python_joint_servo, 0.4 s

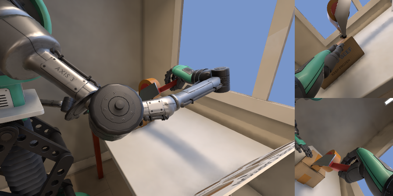R joints 33 41 -11 70 123 -89 -92, 504 -248 272, 22 69 -69, -7 72 69, 17, tips 15 31 125, 20 63 125, 5 63 125, -13 54 121, -28 59 109. L joints -21 20 -39 116 -50 -33 58, 347 18 43, 47 -13 -87, -84 22 -49, 30, tips 55 -104 74, 27 -144 97, 4 -154 102, -18 -145 97, -40 -123 85. Torso joints 357. Base. Camera 40 -648 435, 61 72 -34, 76 -64 1
right.servo_j([0.584, 0.721, -0.198, 1.218, 2.155, -1.549, -1.614])
right.gripper.move(0.017)
right.move_thumb(0.015, 0.031, 0.125)
right.move_index(0.020, 0.063, 0.125)
right.move_middle(0.005, 0.063, 0.125)
right.move_ring(-0.013, 0.054, 0.121)
right.move_little(-0.028, 0.059, 0.109)
left.servo_j([-0.362, 0.342, -0.675, 2.021, -0.877, -0.580, 1.006])
left.gripper.move(0.030)
left.move_thumb(0.055, -0.104, 0.074)
left.move_index(0.027, -0.144, 0.097)
left.move_middle(0.004, -0.154, 0.102)
left.move_ring(-0.018, -0.145, 0.097)
left.move_little(-0.040, -0.123, 0.085)
torso.move(0.357)
base.move(0.000, 0.000, 0.000)

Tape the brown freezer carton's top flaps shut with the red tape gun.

right.servo_j([0.558, 0.626, -0.122, 1.064, 2.296, -1.637, -1.673])
right.gripper.move(0.001)
right.move_thumb(0.016, 0.064, 0.110)
right.move_index(0.020, 0.042, 0.117)
right.move_middle(0.005, 0.051, 0.120)
right.move_ring(-0.012, 0.053, 0.120)
left.servo_j([-0.341, 0.352, -0.687, 2.011, -0.810, -0.612, 0.971])
left.gripper.move(0.015)
left.move_index(0.027, -0.137, 0.103)
left.move_middle(0.005, -0.147, 0.107)
left.move_ring(-0.017, -0.139, 0.103)
left.move_little(-0.040, -0.122, 0.085)
